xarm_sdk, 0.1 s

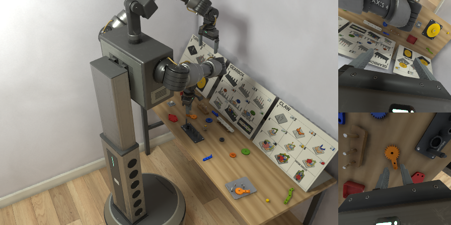R 414 9 47, 0 0 -100, -90 -44 0, 31. L 537 -12 460, 0 0 -100, 0 100 0, 110. Base. Camera -776 -1215 1449, 49 59 -64, 75 -66 -2
right.set_servo_cartesian([413.6, 8.9, 46.5, -179.8, -0.1, -63.9])
right.set_gripper_position(239)
left.set_servo_cartesian([537.5, -12.2, 460.2, 180.0, 0.0, -180.0])
left.set_gripper_position(850)
base.move(0.0, 0.0, 0.0)

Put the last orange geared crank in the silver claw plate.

right.set_servo_cartesian([414.5, 6.8, 30.4, -179.8, -0.1, -64.3])
left.set_servo_cartesian([537.5, -12.4, 460.2, 180.0, 0.0, -180.0])
